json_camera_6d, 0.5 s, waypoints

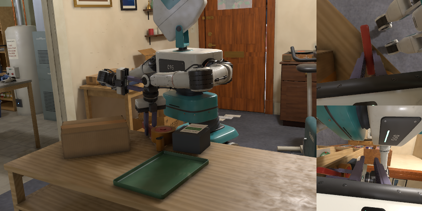R -52 -92 1680, 88 21 -43, 2 -92 -39, 30. L -38 121 1608, -3 90 44, 94 -13 33, 22. Base. Camera 517, -6 -97 -24
{"right": {"position": [-0.052, -0.092, 1.680], "rotation": [0.477, -0.336, 0.812, 0.023, -0.919, -0.394], "gripper": 0.030}, "left": {"position": [-0.038, 0.121, 1.608], "rotation": [-0.350, -0.418, 0.838, 0.936, -0.132, 0.325], "gripper": 0.022}, "base": [0.000, 0.000, 0.000]}

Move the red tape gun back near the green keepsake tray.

{"right": {"position": [-0.038, -0.109, 1.657], "rotation": [0.477, -0.336, 0.812, 0.022, -0.919, -0.393], "gripper": 0.030}, "left": {"position": [-0.046, 0.043, 1.561], "rotation": [-0.270, -0.470, 0.840, 0.957, -0.039, 0.286], "gripper": 0.000}, "base": [0.000, 0.000, 0.001]}
